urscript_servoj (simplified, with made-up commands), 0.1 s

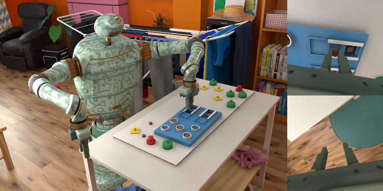R joints 119 43 -108 65 -110 104 -102, 643 -360 106, 0 0 -100, 100 -1 0, 41. L joints 119 52 -109 106 125 -96 96, 529 265 67, 0 1 -100, -27 96 1, 16. Torso joints 186. Base. Camera 1589 -588 786, -79 43 -43, 50 86 -6
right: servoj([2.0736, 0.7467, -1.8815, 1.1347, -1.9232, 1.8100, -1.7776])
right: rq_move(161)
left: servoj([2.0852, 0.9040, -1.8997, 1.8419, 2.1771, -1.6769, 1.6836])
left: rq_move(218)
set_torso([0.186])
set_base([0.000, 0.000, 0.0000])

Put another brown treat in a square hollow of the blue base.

right: servoj([2.0731, 0.7465, -1.8814, 1.1338, -1.9229, 1.8099, -1.7783])
left: servoj([2.0735, 0.9064, -1.8967, 1.8387, 2.1705, -1.6670, 1.6735])
left: rq_move(255)
set_base([0.000, 0.000, -0.0005])
